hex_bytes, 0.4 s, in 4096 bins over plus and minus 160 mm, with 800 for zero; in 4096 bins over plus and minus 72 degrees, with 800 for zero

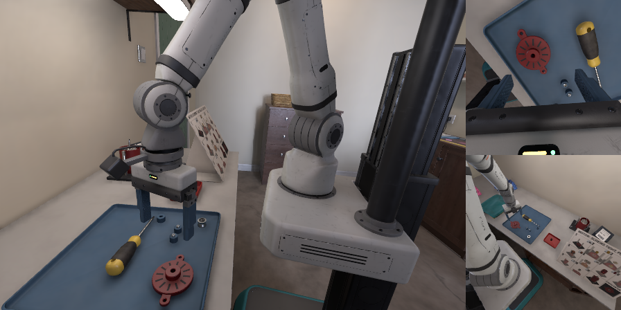R -113 261 353, 0 100 1, -90 0 43, 95. Base. Camera 1164, 2 31 95, 100 -6 0

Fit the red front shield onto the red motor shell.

86F72F9BF800800800240800800800
